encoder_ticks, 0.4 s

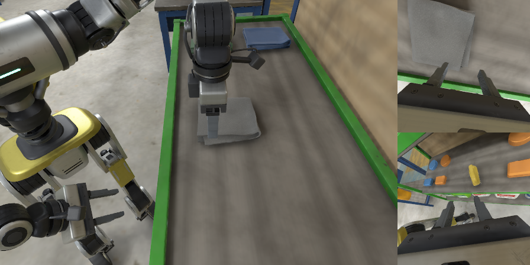R joints 74 42 -109 127 -130 27 -138, 303 20 914, 8 74 -66, 85 -40 -34, 46. L joints -40 126 43 112 -65 78 -92, 400 272 1082, 0 0 -100, 70 -72 0, 70. Torso joints 457. Camera 637 2 1449, -48 46 -75, 72 69 -4
2888,2531,807,3492,569,2350,478,46,1592,3487,2537,3317,1303,2931,999,70,457

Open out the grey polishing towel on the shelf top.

2888,2531,807,3492,569,2350,478,46,1534,3593,2522,3215,1332,3004,967,65,457
